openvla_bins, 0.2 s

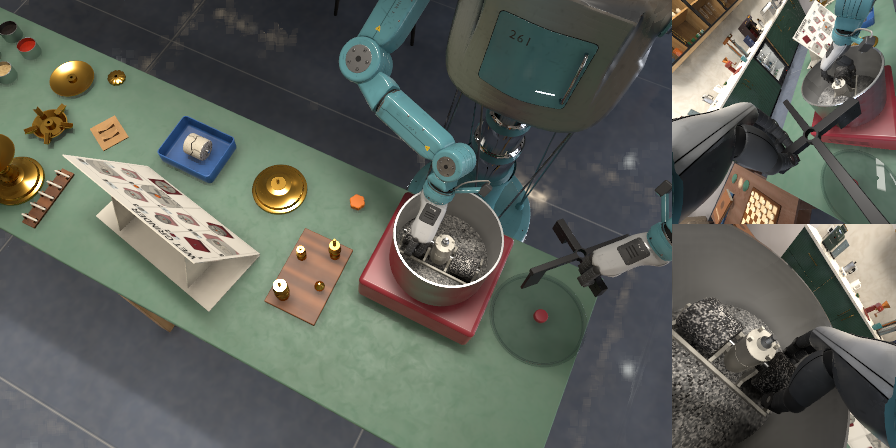R 190 29 1263, -4 28 96, -46 85 -27, 53, tips 16 11 124, 22 79 125, 5 80 126. L 474 90 1031, 2 41 91, 95 -30 11, 8, tips 15 -35 125, 20 -59 125, 4 -58 125. Base. Camera 1360, -2 -40 -92

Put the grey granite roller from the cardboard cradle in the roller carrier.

128 129 129 128 128 128 102 128 128 128 128 128 128 128 128 128 128 128 128 128 128 128 0 129 128 128 128 128 128 128 129 127 128 128 128
